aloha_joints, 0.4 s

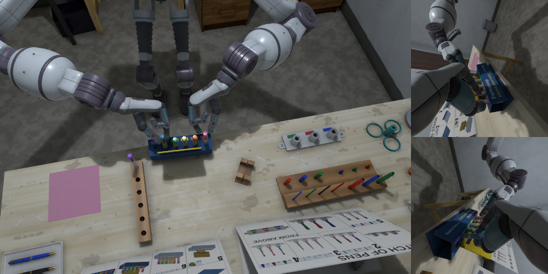R joints 102 42 -82 110 90 -32 -72, 712 74 123, 61 38 -69, -46 89 9, 0, tips 22 42 153, 24 69 155, 9 56 78. L joints 51 53 -21 126 64 -58 -53, 675 211 109, 64 4 -76, -10 99 -4, 8, tips 22 -38 154, 23 -78 155, 9 -54 93. Torso joints 399. Base. Camera 1138 203 987, -44 1 -90, 1 100 1
[0.893, 0.927, -0.370, 2.197, 1.112, -1.019, -0.927, 0.07, 0.022, -0.038, 0.154, 0.023, -0.078, 0.155, 0.009, -0.054, 0.093, 1.777, 0.728, -1.430, 1.924, 1.565, -0.552, -1.249, 0.00, 0.022, 0.042, 0.153, 0.024, 0.069, 0.155, 0.009, 0.056, 0.078, 0.399, 0.000, 0.000, 0.000]

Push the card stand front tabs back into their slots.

[0.906, 0.897, -0.397, 2.161, 1.091, -1.010, -0.947, 0.06, 0.022, -0.038, 0.154, 0.023, -0.078, 0.155, 0.009, -0.054, 0.093, 1.776, 0.727, -1.431, 1.923, 1.566, -0.554, -1.251, 0.00, 0.028, 0.067, 0.143, 0.029, 0.044, 0.144, 0.009, 0.056, 0.078, 0.399, 0.000, 0.000, 0.000]
